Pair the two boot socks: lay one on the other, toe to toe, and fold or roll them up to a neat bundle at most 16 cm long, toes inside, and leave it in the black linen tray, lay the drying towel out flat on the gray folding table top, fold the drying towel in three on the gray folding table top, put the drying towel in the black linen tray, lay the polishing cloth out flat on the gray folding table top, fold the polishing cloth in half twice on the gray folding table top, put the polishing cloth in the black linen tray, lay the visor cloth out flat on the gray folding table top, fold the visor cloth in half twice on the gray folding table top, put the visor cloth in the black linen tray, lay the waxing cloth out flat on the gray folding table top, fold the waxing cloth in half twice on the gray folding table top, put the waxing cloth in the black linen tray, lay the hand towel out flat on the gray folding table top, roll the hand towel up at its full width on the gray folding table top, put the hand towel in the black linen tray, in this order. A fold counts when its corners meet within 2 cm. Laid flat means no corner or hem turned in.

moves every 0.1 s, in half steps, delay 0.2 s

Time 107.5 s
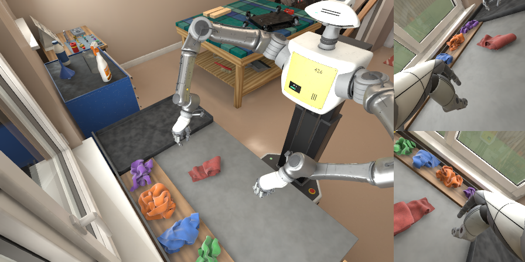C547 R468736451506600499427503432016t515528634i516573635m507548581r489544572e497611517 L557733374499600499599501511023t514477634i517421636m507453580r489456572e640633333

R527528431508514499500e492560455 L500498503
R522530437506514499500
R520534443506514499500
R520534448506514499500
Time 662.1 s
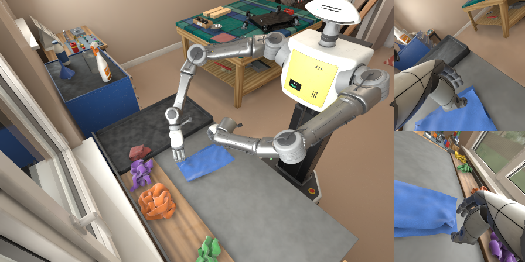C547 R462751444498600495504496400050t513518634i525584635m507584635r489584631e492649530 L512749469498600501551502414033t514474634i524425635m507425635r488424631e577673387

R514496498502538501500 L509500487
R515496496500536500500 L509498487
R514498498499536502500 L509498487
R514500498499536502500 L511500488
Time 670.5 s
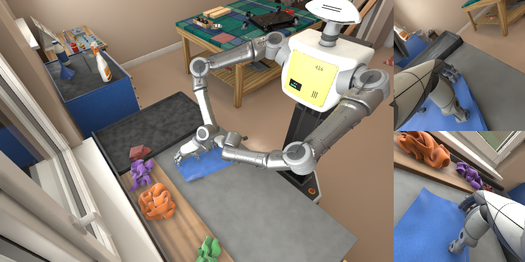C547 R470765440499600503401499484094t510496633i525605635m506608634r489600631e494660516 L518761459497600503551504414084t511500632i525394634m507405635r488404631e586683380

R498502499t500511500m500495500 L500502503t501485501i500509501
Rt500508500i500496500m500497500r500499500 Lt501488501m500504500r500503500
R498504499t500507500i500497500m500496500r500497500 L502502504500500500500t500492500i500504500m500504500r500504500
R498502499t500505500r500496500 L502504504t500496500i500501500r500504500
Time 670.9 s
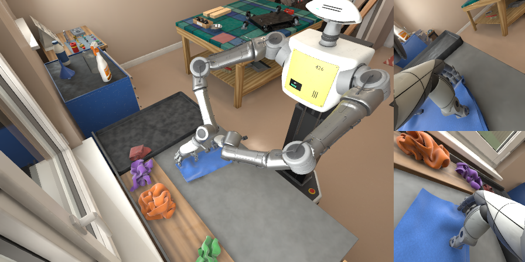C547 R469764440499600503401499484076t511506634i525597636m507600635r489597631e494660516 L518761460497600502551503414068t512492634i525406636m507410635r488409631e585683380

Rt500503500 L502504504i500501499r500504500
R498502499r500497500 L502502504i500501500m500503500r500504500
R497502500 Lt500498500
Rt500502500m500499500r500498500 L500502503
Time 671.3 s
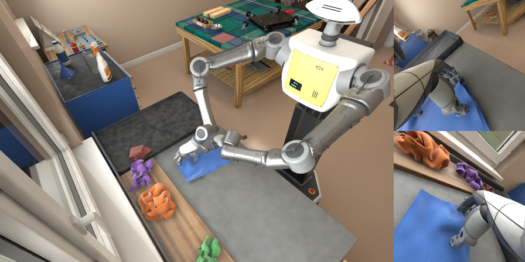C547 R469764440499600503401499485073t511507634i525595636m507597635r489593631e494660516 L517761460497600502551503414063t512490634i525409635m506413635r488414631e585682381

R498502499 Lr500501500
R497502500t500501500 L502502504r500501500
Rr500499500 L502502504t500498500
R497500500 L502502504
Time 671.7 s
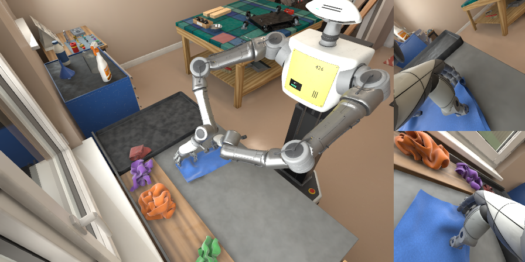C547 R468764440499600502401499485072t511506634i525594636m507595635r489591631e494660516 L517761461497600502551503414061t512490634i525409636m506415635r488416631e584682381

R497502500i500501499 L502502504
R498502499 L501502506
hold
Rm500500501r500499500 L502500504
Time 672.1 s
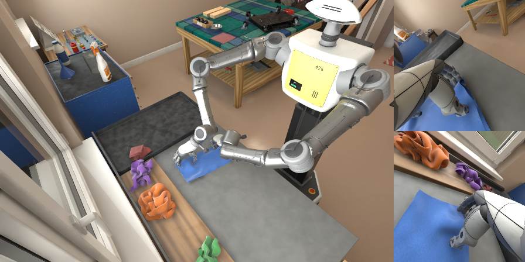C547 R467764440499600503401499485073t511505634i525593635m507595635r489590631e494660516 L517761461497600502551503414062t512491634i525409636m506416635r488417631e584682382

L502502504
L502502504t500498500
L502500504
L500502503
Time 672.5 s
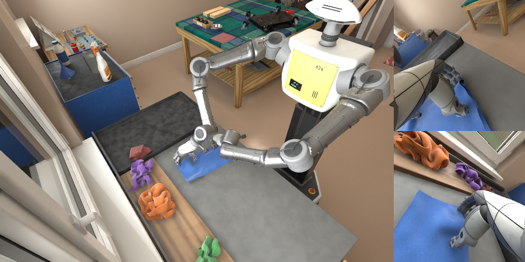C547 R467764440499600503401499485073t511505634i525594635m506595635r489590631e494660516 L516761462497600502551503414062t512491634i525409636m506416635r488417631e584682383

L500502503
hold
hold
hold
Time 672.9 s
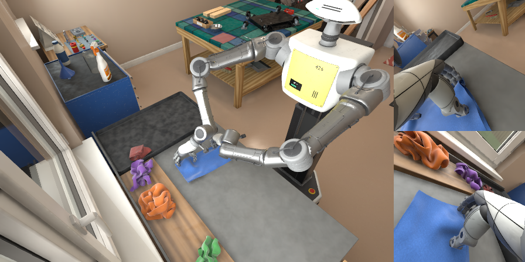C547 R467764440499600503401499485073t511505634i525594635m506595635r489590631e494660516 L516761463497600502551503414063t512492634i525410636m506416635r488417631e583682383

hold
R502494501 L502494501
R502486501 L502486501
R502478501t500502500 L502478501
R503470500500498500500t500499500i500502501m500501500r500507500 L504472501t500498500r500501500
R503468500500488500500t499495500i500505501m500505500r500511500 L504472501t500501500i500498499m500492500r500490500
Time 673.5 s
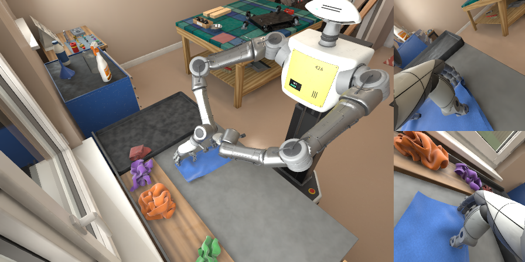C547 R467763440499600503401499484072t511507634i525594635m506595636r489590631e494659516 L516760463497600502551503414061t512489634i525410636m506416635r488417631e583682383

R501470498499476502500 L503476502t499505500i500495499m500489500r500487500
R501474498499470502500 L499478504i500495500
R501476498500468500500r500501500e496474517 L499480509
R500476497500468500500 L500482510
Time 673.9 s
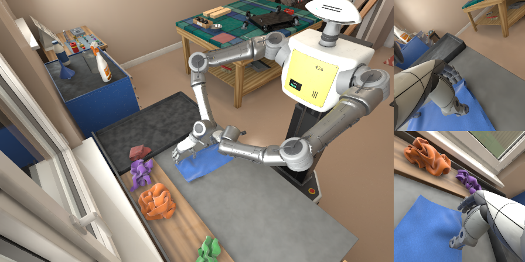C547 R467757440498600502404498473080t511503634i525599636m506600636r489600631e493655520 L516755463497600502551503414068t512492634i525406635m506407635r488407631e582678381

R502474494500468500500 L500482510
R499476494500468500500 L496482512
R499478494498468499500 L495486514
R496480495498468499500 L496490517
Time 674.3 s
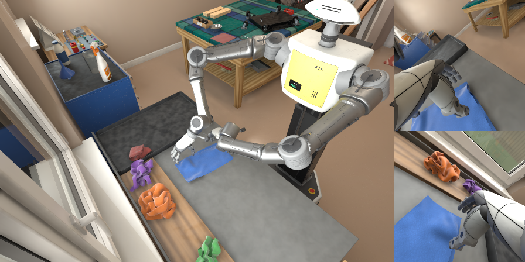C547 R467752439497600502413498451081t511502634i525599636m506600636r489600631e492650524 L515751465497600502551503414073t511494634i525404636m506405635r488404631e580675381

R499480492500468500500 L496492517
R499486492500474500500e500484500 L495494514
R499490494500482500500 L498496510
L501496506
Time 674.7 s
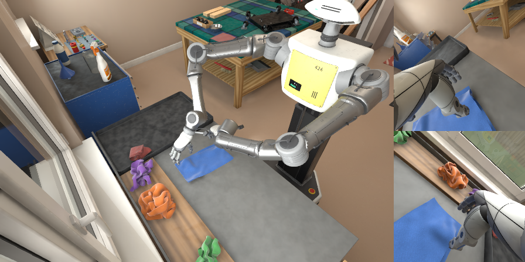C547 R466749438497600501427499432081t511502634i525599636m506600636r489600631e492646527 L513750468497600502551503414073t511494634i525404636m506405635r488404631e578674384

hold
hold
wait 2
R506500502499506502500t500503500i500499500m500497500r500497500 L505500493i500501500
R509502504499514502500t501504500i500495500m500495500r500495500 L508500486
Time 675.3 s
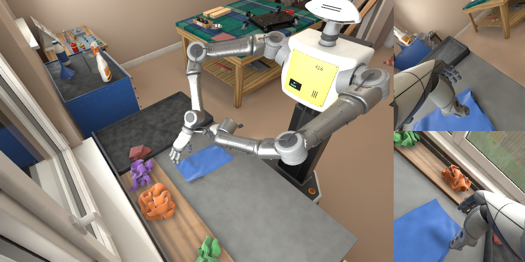C547 R465748437497600501430499428081t511502634i525599636m506600636r489600631e492644527 L513749469497600502551503414073t511494634i525404636m506405635r488404631e578674386

R514506505500524500500i500492500 L511500478t500499500
R515510506500532500500t501504500i500497500m500495500r500495500e500516486 L511502474t500499500
R516512509500536500500t501504500i500498500m500496500r500496500 L510504473502500501500
R514512508499536502500t500501500i500502500m500500499 L510506475
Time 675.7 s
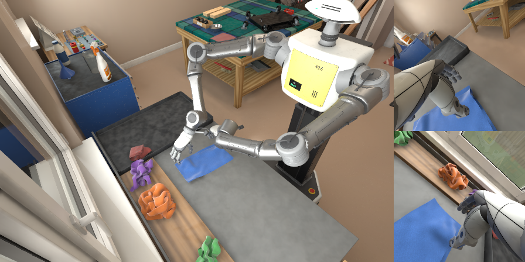C547 R466749438497600501424498435074t511505634i525595636m506596636r489596631e492646527 L514750467497600502551503414073t511494634i525405636m506405635r488404631e579674383

R515512506500534503500t500509500i500495499m500498499 L509508480
R513514506502534501500t500501500i500501500m500499500e501520471 L507508483
R509516504502536501500i500501500m500499500 L506508485
R509516501502534501500t500498500i500501500 L505508486
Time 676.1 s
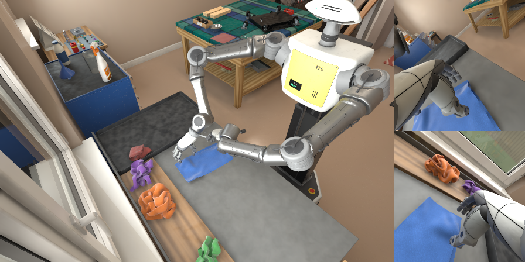C547 R469752439497600501410497457068t512509634i525593636m506593635r489592631e492650525 L515751462497600503551504414072t511493634i525405636m506405635r488404631e582676379

R506516502502532501500 L504510491502500501500
R504516501499530502500 L503512495
R504518501499518502500i500499500 L504514498
R506520499502506501500e504516481 L504516501
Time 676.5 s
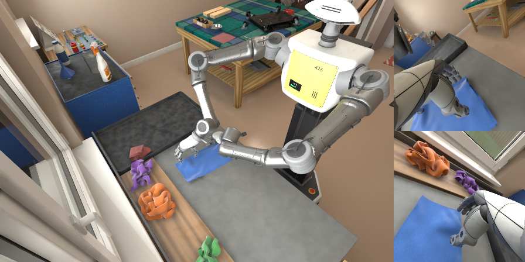C547 R470755440497600502402497481066t512510634i525592636m506592635r489592631e493655520 L516754459497600503551505414072t511493634i525405636m506405635r488404631e584678378

R503522500 L503520502
R501522498 L504520501
R502518501 L504516501
R502512501 L504512501
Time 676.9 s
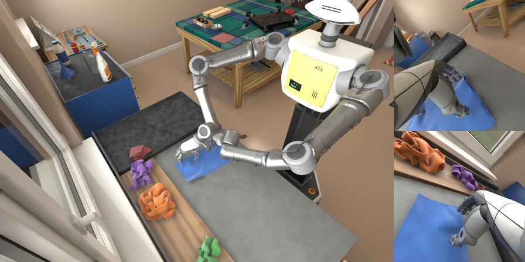C547 R470760440497600502401497489065t512510634i525592636m506592635r489592631e494659517 L516757459497600504551505414072t511493634i525405636m506405635r488404631e585681379

hold
R503500500 L503500500
hold
hold
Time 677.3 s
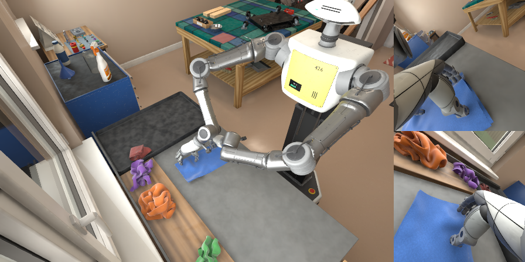C547 R470763440496600502401497489065t512510634i525592636m506592635r489592631e494661516 L516761459496600504551505414072t511493634i525405636m506405635r488404631e586683380

hold
R503500500 L503500500
R503502500 L503502500
R503502500 L503504500
R503504500 L503502500
L503504500
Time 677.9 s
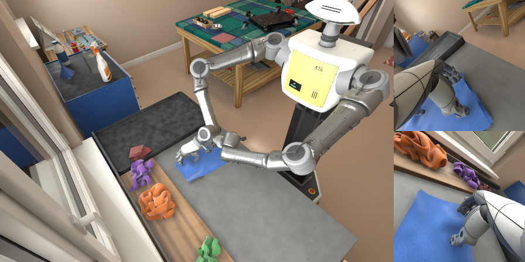C547 R470764440496600502401497489065t512510634i525592636m506592635r489592631e494662516 L516761459496600504551505414072t511493634i525405636m506405635r488404631e586684380

hold
hold
L503502500
hold
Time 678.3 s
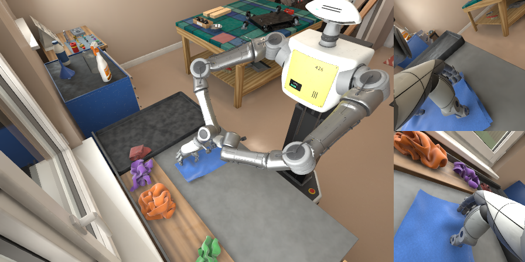C547 R470764440497600502401497489065t512510634i525592636m506592635r489592631e494662516 L516761459497600503551504414072t511494634i525405636m506405635r488404631e585684381

hold
R503502500500500500500
L503502500500500500500
R502502501498500499500 L503502500498500499500
Rm500499500
R503502500500500500500
R503504500 L503504500i500499500m500500501
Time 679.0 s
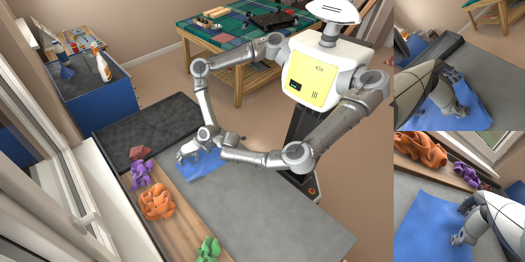C547 R470764440498600502401498489065t512510634i525592636m506592635r489592631e494662517 L516761459497600502551504414072t511494634i525405636m506405635r488404631e585683381

Ri501500500
Lt500499501
Rm500499501
hold
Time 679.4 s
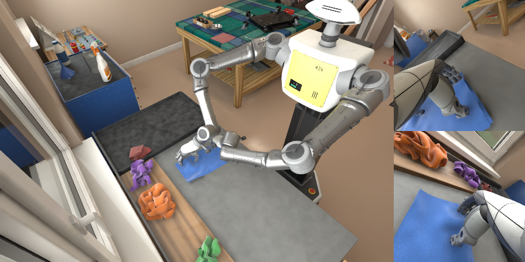C547 R470764440498600502401498489065t512510634i525592636m506592635r489592631e494662517 L516761459497600502551504414072t511494634i525405636m507405635r488404631e585683381

L504504498r500501500
R500504500t499495500i500504500m500503501r500504500 L503504500t500500499
R496502499t499494499i500507499m500505500r500505500 L502504504t500502500i500498500m500498500r500498500
R496504499t499493499m500507500 L501504506t499504500i500496500m500495500r500495500
Ri500505500 Lt499504500i500495500r500495500
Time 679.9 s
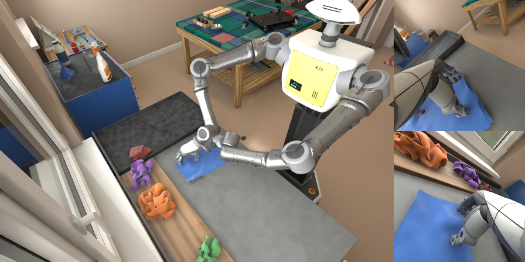C547 R470764440498600502401498489067t512509634i525593636m506592636r489594632e494662516 L516761459497600502551503414073t511494634i525405636m507405636r488405631e585683381

R502502501t499496500i500502500m500505500 Lm500495500
L503504500i500497500m500496500
Ri499499500m500504500 Lt500502500
Rt500499500 Lt500502499m500497500
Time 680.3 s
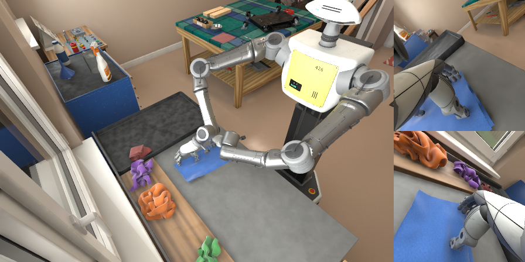C547 R469764440498600502401498489078t511504633i525598635m506597635r489597631e494662516 L515761460497600502551503414081t511497634i525400636m507400635r488400631e584683382

Rm500502500 Lt500502499
Rt500498500i500501500m500503500r500502500 Lt499505499i500498499m500496500r500498500
R500502500t499494500i500504500m500506500r500505500 L502502501t499507500i500496500m500493500r500496500
R496502499 L501504506t499507500i500495500
R496502499t499494500i500504500 L501504506t499506500i500496500m500494500
hold
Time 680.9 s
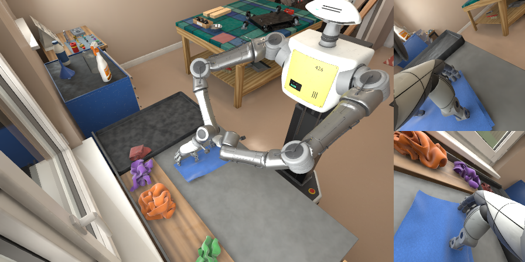C547 R469764440498600502401498489080t511503634i525599635m506601635r489599632e494662516 L515761460497600503551504414086t510500634i525397635m507398635r488398631e584683382

L503502500i500498500
Lt500493501i500504501m500503501r500503500
Rt500505501i500496501m500499501r500496500 Lt500483501i500509501m500506500r500504500
Rt500511501i500493501m500496500r500494500 Lt501473500i499515501m500509500
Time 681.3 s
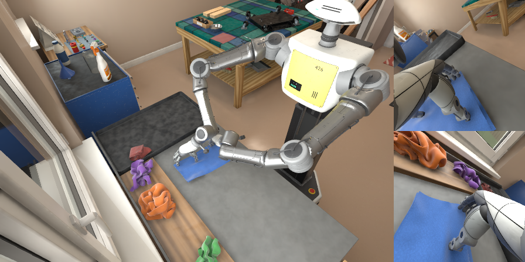C547 R468764440498600502401498489086t510499634i525602635m506603635r489602631e494662516 L515761461497600502551503414094t510504634i525393635m507393635r488396631e584683383

R502504501t500517501i500490501m500495500 Lt501472500i499514501m500509500
R500504500t500514500i500492500r500498500 Lt500480499
R494504501t499505500i500499500m500501500r500503500 L499506504t498499500i500498500m500498500r500498500
R493506500t498493499i500508499m500506500r500508500 L498506506t496519500i501487499m500491500r500494500
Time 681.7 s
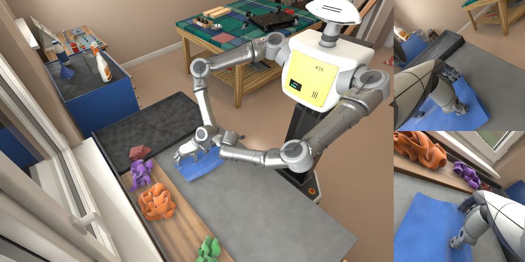C547 R468764440498600502401499489077t511505635i525597636m506599635r489597631e494662516 L515761461497600502551503414064t513485635i524406637m507402635r488400631e584683382

R494504501t498488499i500512499m500508500r500509500 Lt496526499i501483499m500489500r500492500
Rt498489499i500511499m500508500 L503506500t496526498i501486499
R502504501t499490499i500508500m500506500 Lt497520496i500495499
Rt499493499i500505500 Lt498513497i500499499
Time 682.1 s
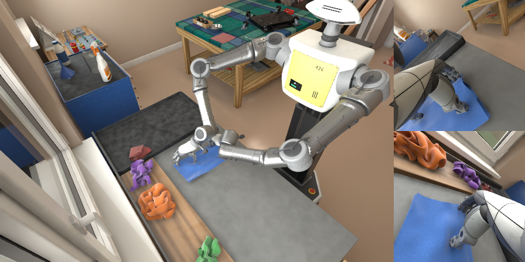C547 R467764440499600502401499489082t511503634i525601635m506602635r489603632e494662516 L514761462497600502551503414079t511492636i525397636m507395636r488394631e583683384

Rt499494499m500504500 Lt499509497
Rt499495499
Rt500502500i500499500m500499500r500498500 Lt500501500
Rt500509501i500495501m500497500r500496500 Lt500499501
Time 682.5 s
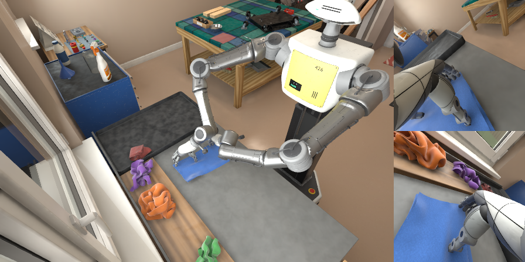C547 R467764440498600502401498489095t510496634i525608635m506606635r489606632e494662516 L514762462497600502551503414103t509512632i525392635m507392635r488392631e583684383

Rt500516502i500492502m500495501 Lt500497501i500501500
Rt500517502i500491502m500494501r500497500 Lt501496501
Rt500510501i500495501m500497500r500498500 Lt500493502i500503501m500501500r500503500
Rt499504500i500499500 Lt500488503i500506501m500503500r500506500
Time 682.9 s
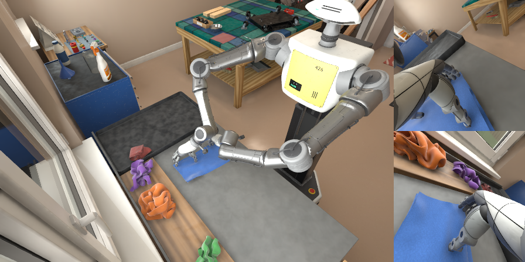C547 R467764440498600502401498489089t510499634i525606636m506604635r489602631e494662516 L514762461497600502551503414104t508512632i525392635m507392635r488392631e584684383

Rt499502500r500499500 Lt500486503i500507501m500504500r500507500
Rt499501499i500500499r500499500 Lt500488502
Rt499500499i500501499m500501500 Lt500491501
Rr500498500 Lt500494500r500502500
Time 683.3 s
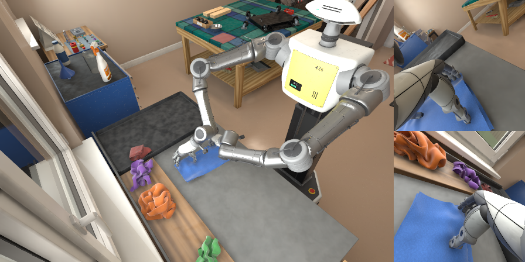C547 R467764440498600502401499489082t511503635i525602637m506601635r489601631e494662516 L514761461497600502551503414094t509506634i525397636m506395635r488397631e583683383

Rt500502500i500499500m500499500r500497500 Lt500496500
Rt500502500r500497500 Lt500497500m500501500r500502500
Rt500502500 Lt500497500r500502500
R502500501t500501500 L504500501t500498500
R502492501r500499500 L504492501
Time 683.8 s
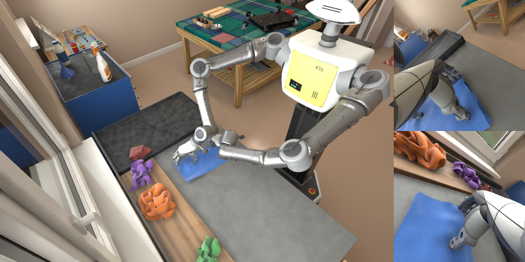C547 R467764440498600502401498489083t511502634i525602636m506600635r489597631e494662516 L514761461497600502551503414088t510502634i525399636m506397635r488401631e583683383

R502482501 L504482501t500499500m500501500r500501500
R503474500m500499500 L504476501
R503474500t499497500i500501499m500503500r500507500 L504478501t500503500i500495499m500497500r500492500
Rt499494500i500504499m500506500r500510500 L504486501t499505500i500493499m500495500r500490500
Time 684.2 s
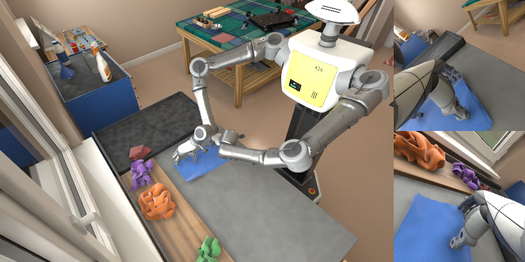C547 R466762440498600502401498489082t511503634i525602636m506600635r489596631e494661517 L514759461497600502551503414086t510501634i525399636m506397635r488402631e583682383

R503504500 L503504500r500491500
Ri500503500 Lt500502500i500497500
hold
hold
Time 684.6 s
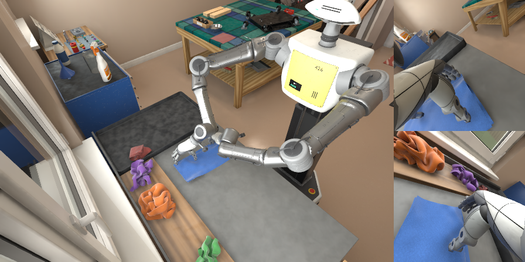C547 R467761440498600502401498489092t510497634i525605635m506605635r489606632e494660518 L515758461497600502551503414097t509506634i525393635m507393635r488392631e583681382

hold
R502494501500492500500t500503500i500496500m500496500r500497500 L503494500t500498500i500503500m500503500r500503500
R502490501500484500500t501506500i500493500m500493500r500494500 L502490501t501494500i500507500m500507500r500506500
R500484503500476500500t501509500i500490500m500490500r500491500 L501486506t501491500i500510500m500510500r500509500
R500478503500468500500t502510500i500490500m500489500r500490500 L501482508t502490500i500510500m500511500r500511500
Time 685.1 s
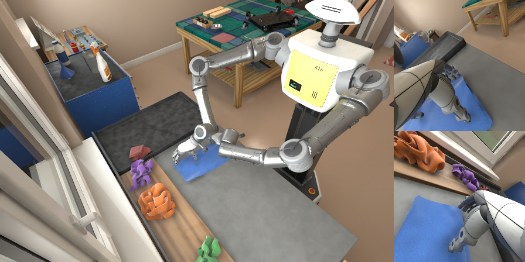C547 R467761440498600502401498487091t510497634i525605635m506605635r489606631e494660518 L515758461497600502551504414096t509505634i525393635m507393635r488392631e583681382

R500476503499464502500t502510500i500489500m500489500r500489500e496474524 L501482506t502490500i500510500m500511500r500511500
R499478502499464502500t502511500i500489500m500489500r500489500 L501482506t502490500i500510500m500511500r500511500
R497480500500464500500t502510500i500489500m500490500r500489500 L501482506t502490500i500511500m500511500r500511500
R496480502498464499500t501509500i500495500m500495500r500495500 L501482506t502490500i500510500m500505500r500506500
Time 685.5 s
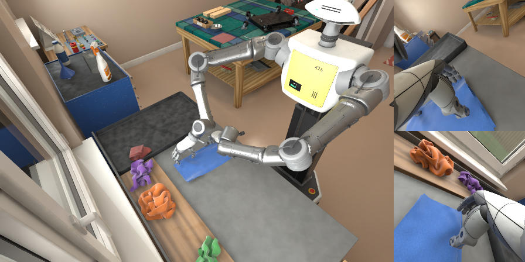C547 R466757440497600502406498466067t512509634i525592635m506592635r489593631e493655523 L514755463497600502551503414072t511494634i525406636m506406635r488405631e582679382

R496480502498464499500t500503500i500496500m500496500r500495500 L501482506t501497500i500505500m500505500r500505500
R496482502498464499500t500502500 L501484506t500497500i500503500m500503500r500504500
R496484502500464500500t500505500i500495500m500498500r500498500 L500486507t500497500m500503500
R496484502500466500500t500501500i500499500 L500488507t500493499i500505499
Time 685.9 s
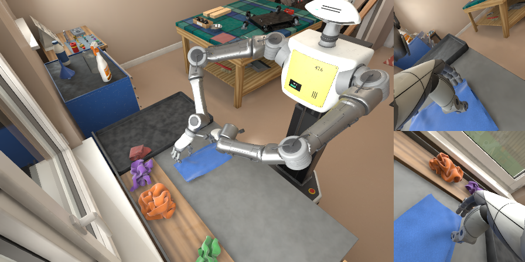C547 R465753441497600501418498442047t513519634i525583635m506583635r489584631e492651529 L514752464497600502551504414050t513483634i525418636m506416635r488415631e581676382

R494486501500466500500i500501500 L500490507t500499500i500501500
R494490501498464499500 L499492504t500498500i500501500m500501500
R496494502498464499500 L499492504t500501500i500498500
R496496502500464500500 L499494504i500499500
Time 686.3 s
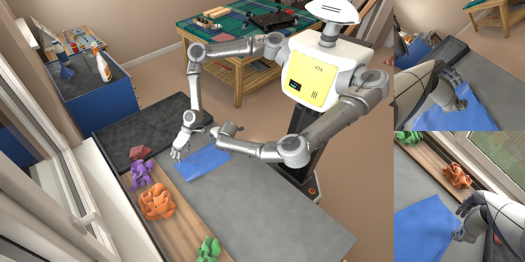C547 R464751441496600500436498423043t514521634i525580635m506581635r489582631e492647532 L513750465497600502551504414042t514479634i525421635m506419635r488418631e579675383

R496496499500464500500 L501494506
R494496498500466500500 L501494506m500499500
R494498498500466500500 L498494506
R493498500500464500500 L498494506
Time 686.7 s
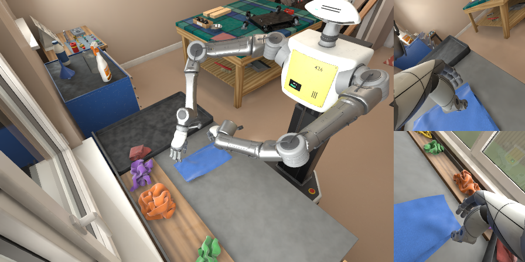C547 R462750442497600499459498409045t514520634i525581635m506581635r489582631e492645532 L512749467497600502551503414044t514479634i525419635m506419635r488418631e579674383

R491496499500464500500 L500494507
R491496499501466498500 L500496507
R492498497501466498500e500514466 L500496507
R490496498500464500500 L501496506
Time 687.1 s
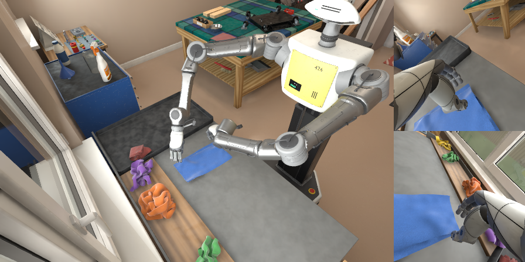C547 R460750441497600498484498401045t514520634i525581635m506581635r489582631e492644528 L511748468497600502551503414044t514479634i525419635m506418635r488418631e578674385

R490500498500464500500 L500496507
R488500496500464500500 L498496506
R487500494500464500500 L498496506
R486498495500466500500 L501498506
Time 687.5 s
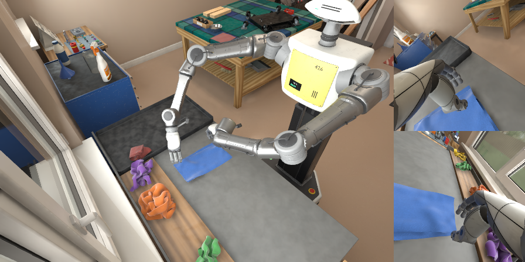C547 R457750441498600498510498401045t514520634i525581635m506581635r489582631e492646522 L511748469497600502551503414044t514479634i525419635m506418635r488418631e577674386

R488498496500466500500 L503498507
R491496496500466500500 L500498507
R493496495500472500500
R495498497502480501500 L502498504
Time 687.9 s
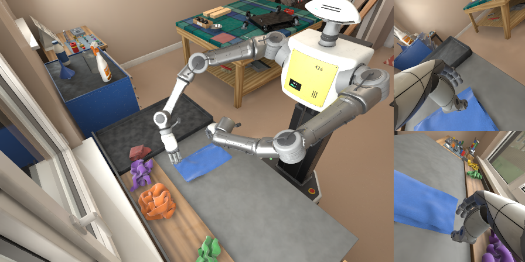C547 R453750440499600497536498407045t514520634i525581635m506581635r489582631e493652513 L510748471497600502551503414044t514479634i525419635m506418635r488418631e577673387

R498498499502490501500
R503496500 L502496501
hold
hold
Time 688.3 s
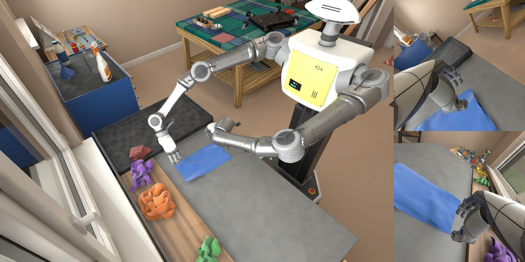C547 R451750439499600497550498414045t514520634i525581635m506581635r489582631e495658506 L510748472497600502551504414044t514479634i525419635m506418635r488418631e576674388

hold
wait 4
R508496503
hold
hold
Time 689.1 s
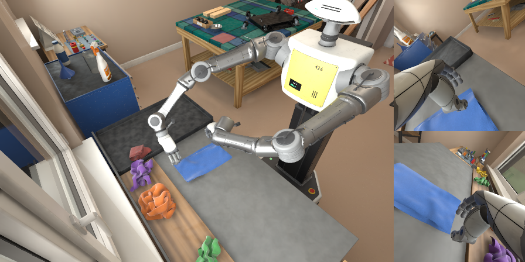C547 R451750439499600497550498414045t514520634i525581635m506581635r489582631e495658506 L509748472497600502551504414044t514479634i525419635m506418635r488418631e576674388

hold
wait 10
R512496494r500497500 L509498491t500498500i500502500m500503500r500502500
R519496484t500508499i500496500m500498500 L514500483t500493499i500504499m500502499
R528498474500498500500t500501500i500499500m500499500r500499500 L522500472500498500500t500500501i500501500m500501500
